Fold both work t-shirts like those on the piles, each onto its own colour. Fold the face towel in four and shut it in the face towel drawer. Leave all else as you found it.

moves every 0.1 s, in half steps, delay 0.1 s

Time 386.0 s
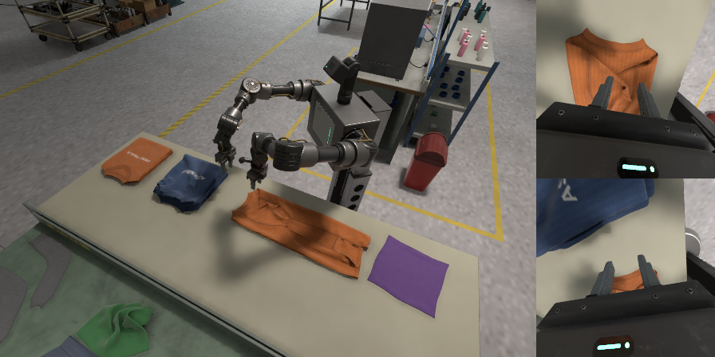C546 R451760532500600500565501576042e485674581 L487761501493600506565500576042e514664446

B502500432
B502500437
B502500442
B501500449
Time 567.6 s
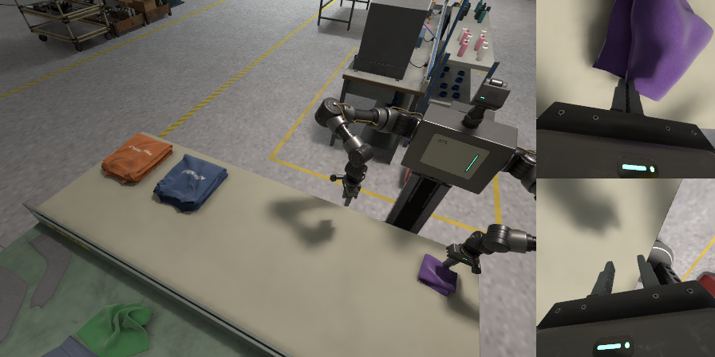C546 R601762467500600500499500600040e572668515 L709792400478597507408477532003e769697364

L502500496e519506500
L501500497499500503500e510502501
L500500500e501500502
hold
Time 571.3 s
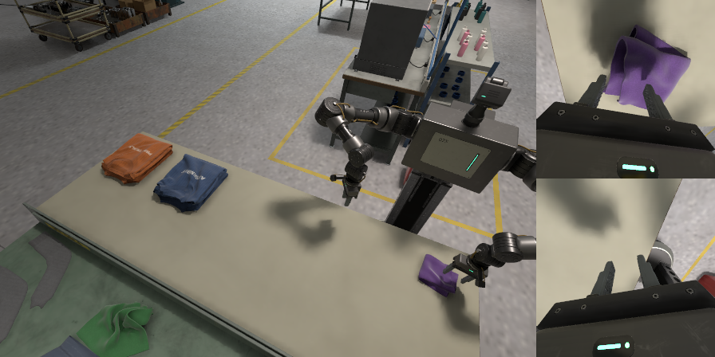C546 R601762467500600500498500600040e572668514 L707789384488599507415486550069e766690364

L502538503
L502536503
L499524503
hold
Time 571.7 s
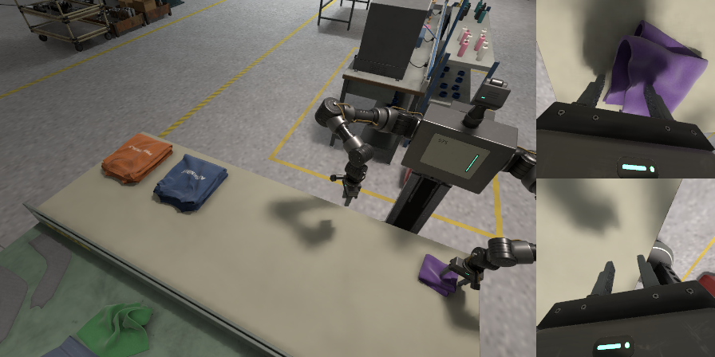C546 R601762467500600500499500600040e572668515 L707795385488599507416486552068e765695364

L500504500
hold
hold
L498502501500500500494
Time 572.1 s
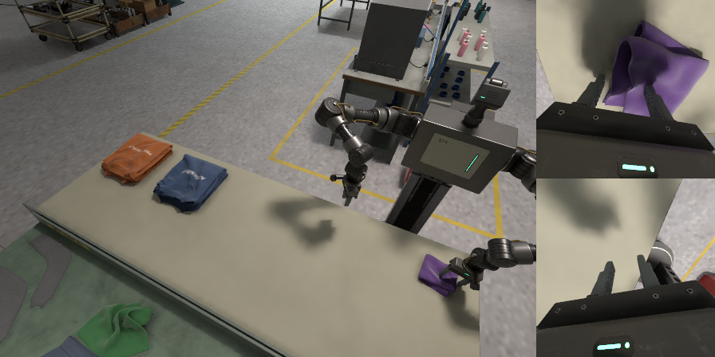C546 R601762467500600500498500600040e572668515 L707796385487599507416485552069e766695364

L495502503501500502488
L493504504501500502500
L495504503501500502490
L492504503501500502490
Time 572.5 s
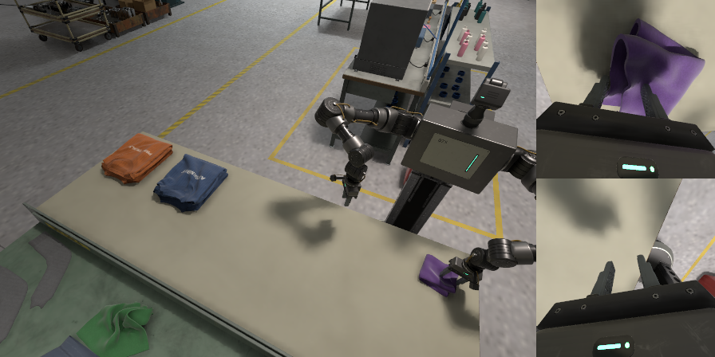C546 R601762467500600500499500600040e572668515 L705795386485599508416483551047e766696364

L495504503502500503495
L495504503502500503500
L495506503502500503493
L493506504502500503500
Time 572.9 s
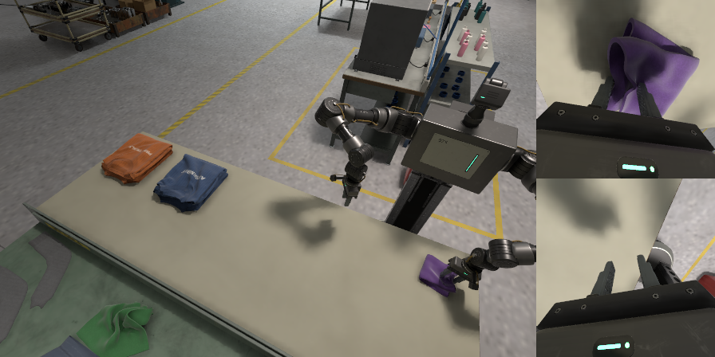C546 R601762467500600500498500600040e572668515 L704795386482598510417480551035e767696364

L495504503503498505494
L493504504503498505500
L495506503503500505493
L493504504
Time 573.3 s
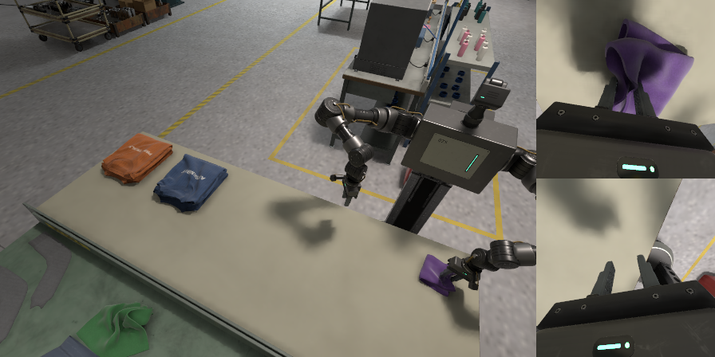C546 R601762467500600500498500600040e572668515 L702795387478597512417475551024e769697364

L495506503503500501492
L493506504503500501500
L494506506501500502490
L496506505500500500490
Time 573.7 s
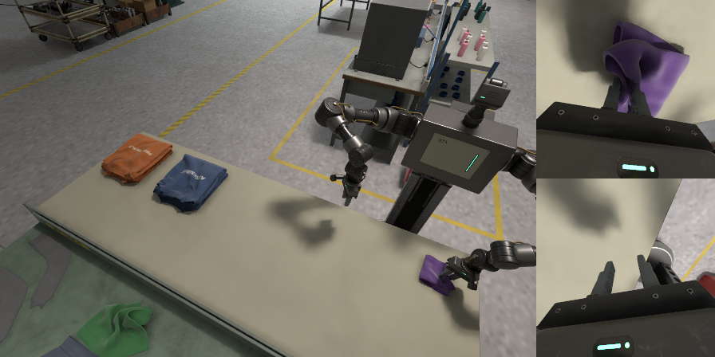C546 R601762467500600500499500600040e572668515 L701795388477596513418473550015e769698364

L499508503
hold
L501508502502498499493
hold
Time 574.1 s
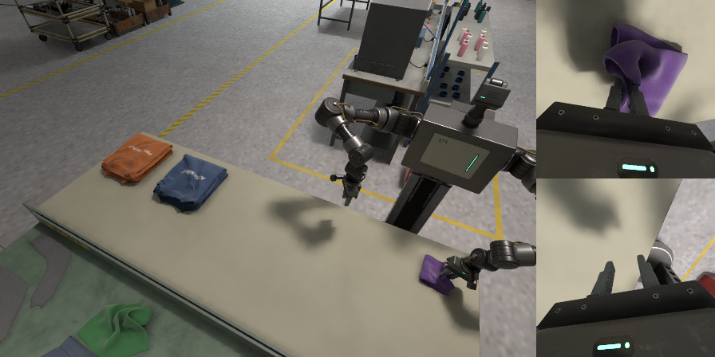C546 R601762467500600500499500600040e572668515 L701795388476596514418473550014e769698364

L501508502
L501508502499500498500
hold
hold
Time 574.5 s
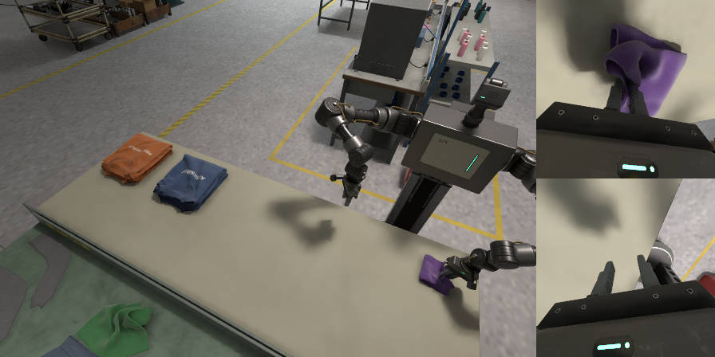C546 R601762467500600500498500600040e572668515 L701795388476596513418473551014e769698364

L501502502
L501492502501500494500
L501480502
L498470501500500493500
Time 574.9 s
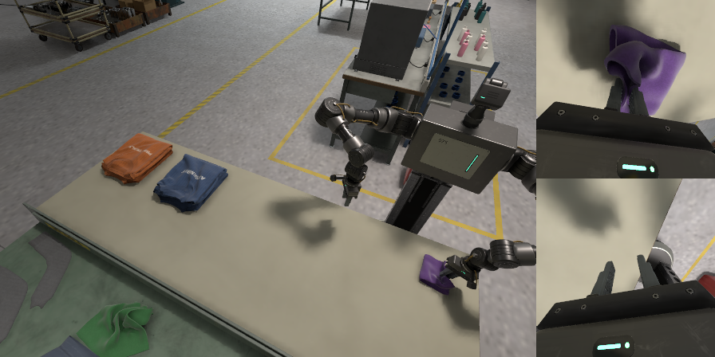C546 R601762467500600500499500600040e572668515 L701793388478597514418474551013e768696364

L497462502498498494500
Re500502500 L495460503e483462499
L493460504498500497500e486462500
L492464506498500497500
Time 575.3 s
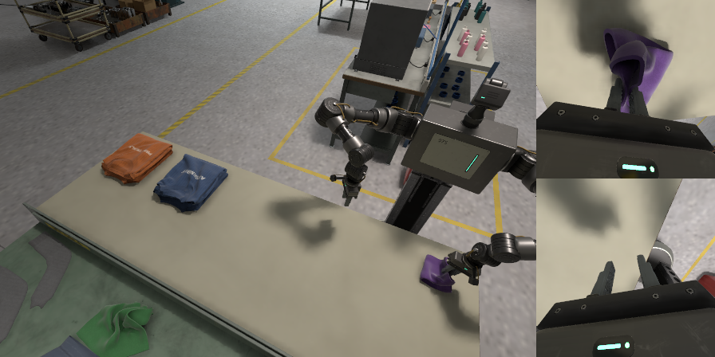C546 R601762467500600500499500600040e572668515 L700785389481597512417477551013e765690364

L492470506498500497500
L494480506
L497488502499500498500
hold
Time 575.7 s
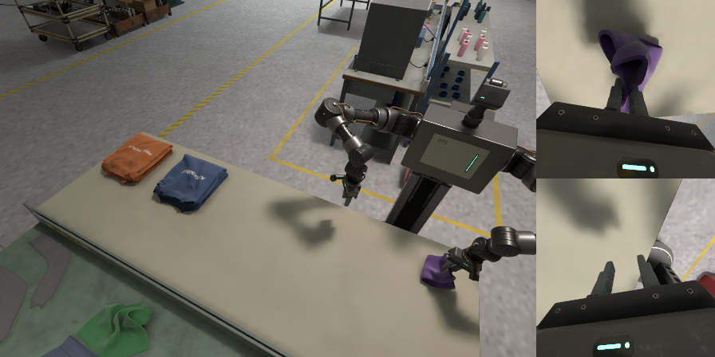C546 R601762467500600500499500600040e572668515 L698781390482598512417479551013e763686364

hold
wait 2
L497490502499498498500
L493478504498498497500
L487462509497498495500
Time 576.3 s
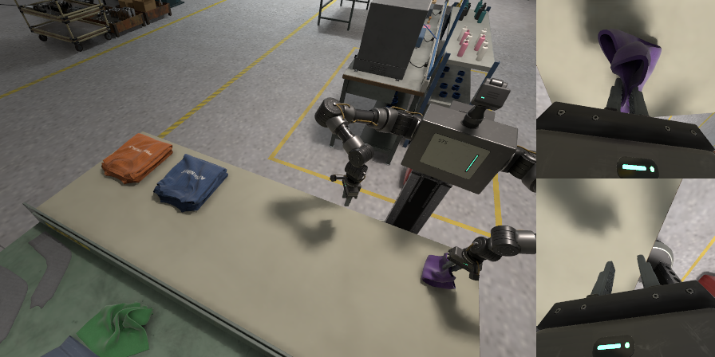C546 R601762467500600500498500600040e572668515 L698779390483598511416479551013e762685364

L483452514498498494500
L478448514498496494500
L478448514
L477448515497498495500
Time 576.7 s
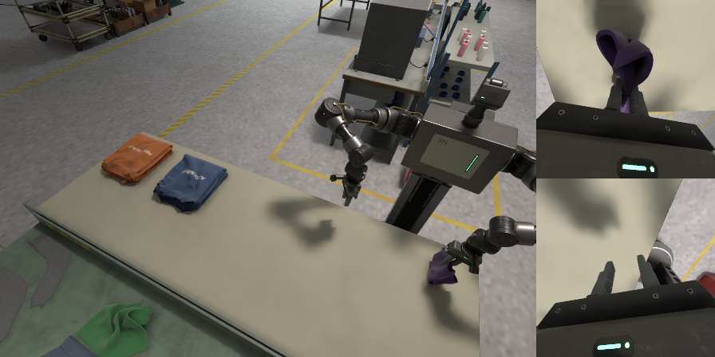C546 R601762467500600500499500600040e572668515 L694770392486599509415483550013e756677366

L478448517497498495500
L481458515
L485470510498498497500
L492484506
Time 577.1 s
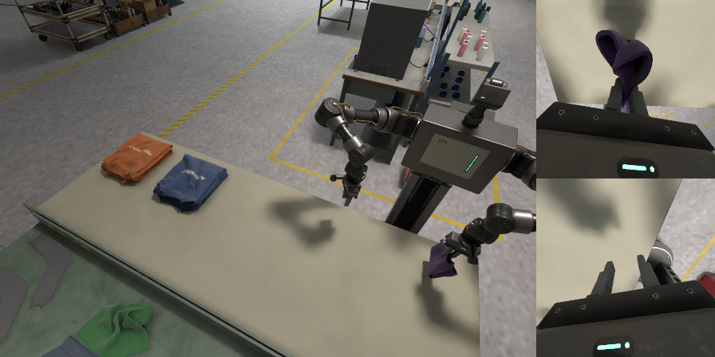C546 R601762467500600500498500600040e572668515 L690760396488599507414486549013e751671368

hold
L502500499502498499500
hold
hold
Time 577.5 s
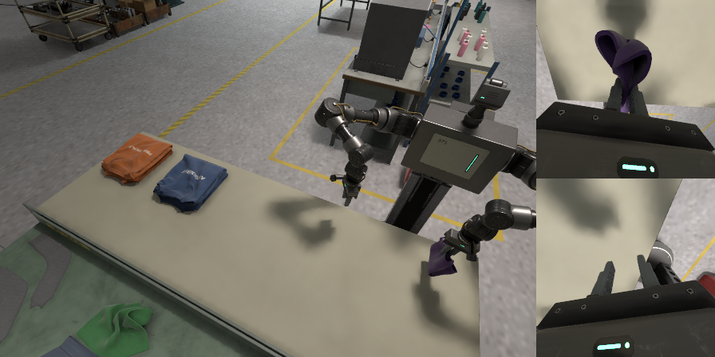C546 R601762467500600500498500600040e572668515 L689759396488599508414486548013e751670368

hold
hold
hold
B494500501
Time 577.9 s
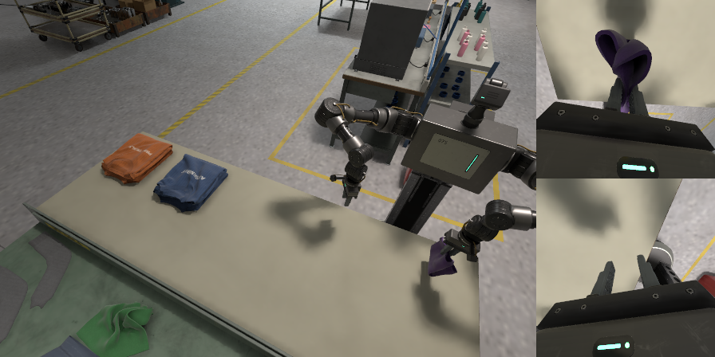C546 R601762467500600500498500600040e572668515 L689759396488599508414486548013e751670368

B484500502
B473500503
B462500504
B453500506
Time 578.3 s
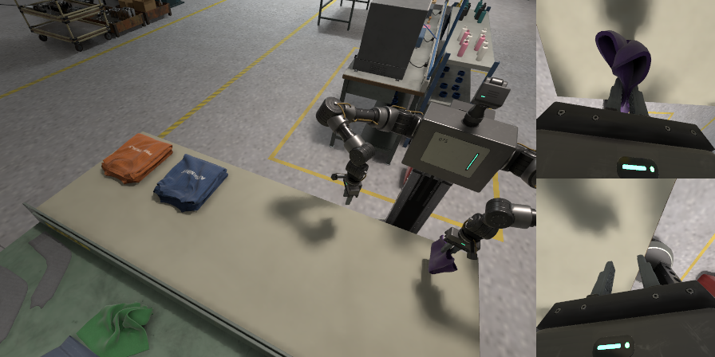C546 R605762473500600500498500600040e578668523 L694760402489599508413486548013e757670377

B446499507
B440499508
B436499506
B433500505
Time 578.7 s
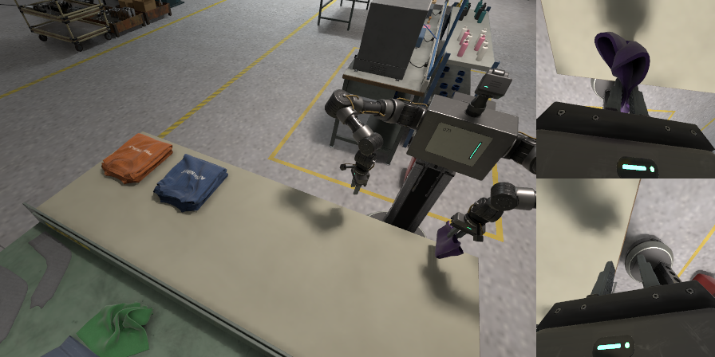C546 R620762491500600500496500600040e591668541 L710760421488599508412486546013e774670399

B433500505
B434500506
B438499507
B442499506
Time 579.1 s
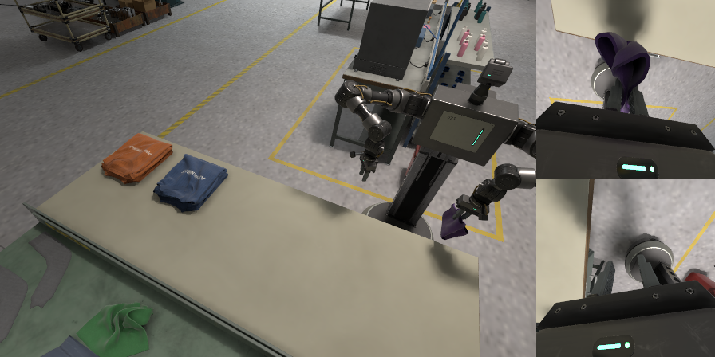C546 R637762516500600499494501600040e606668562 L729759449488599507412486545013e791670423

B449500504
B457500502
B467500503
B478500503
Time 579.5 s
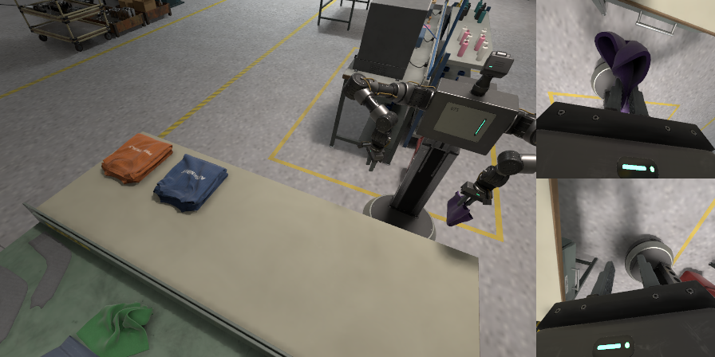C546 R647762530500600499493501600040e616668577 L739759464488599507411486544013e802670440

B489500501
hold
hold
hold
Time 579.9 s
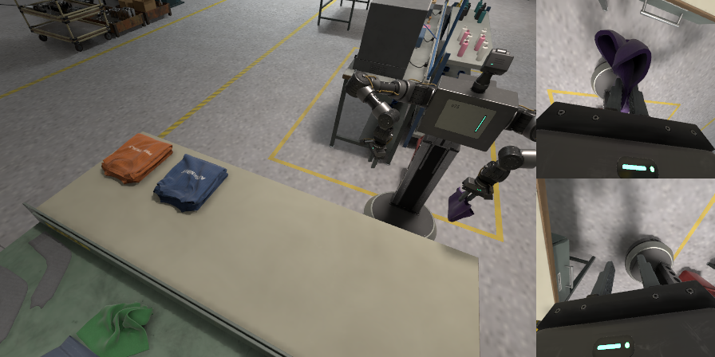C546 R649762533500600500493500600040e617668579 L742760467488599507411486543013e804670443

hold
hold
hold
hold
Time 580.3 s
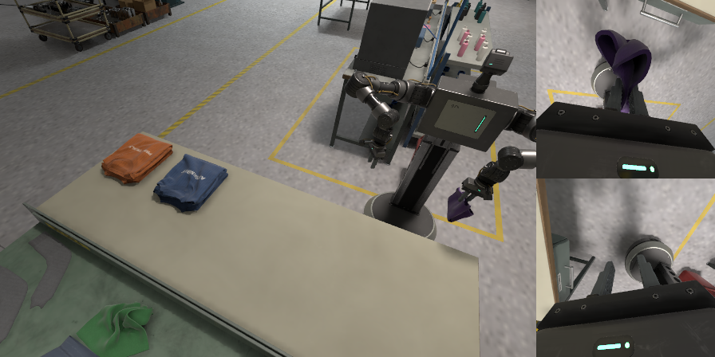C546 R649762533500600500493500600040e617668579 L742759467488599507411486543013e804670443

R501502497
R510512490495504503500
R522524478487510505500
R536540463480514509500
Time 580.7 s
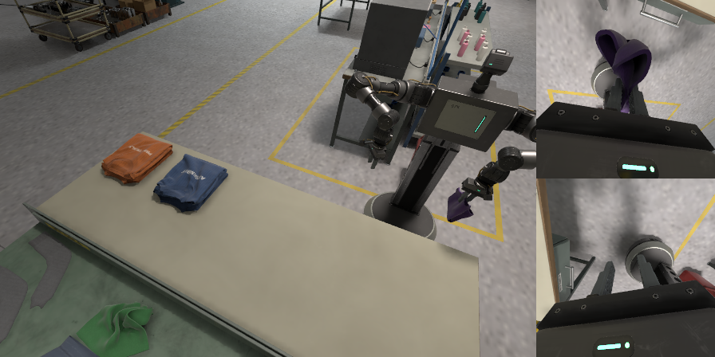C546 R650764532499600498495502600040e618669576 L741759467488599507411486544013e804670443

R547552450474518511500
R551558445469520511500
R552560442468522512500
R549556441468520509500e539552403
